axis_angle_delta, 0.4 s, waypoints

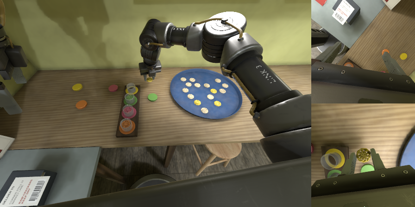R 682 -58 87, 30 4 -95, 13 -99 0, 39. L 383 305 327, -11 28 -95, 93 36 0, 110. Base. Head -9 52. Camera 125 -11 544, 61 -9 -78, -15 -99 0

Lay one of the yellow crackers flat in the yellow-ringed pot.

right position: -1.7 8.9 0.0; rotation: -0.08 -0.30 0.95 0.6; gripper: 3.7
left position: 0.1 0.1 -0.1; rotation: -0.68 -0.74 -0.04 0.2
base: 0.0 0.0 0.0
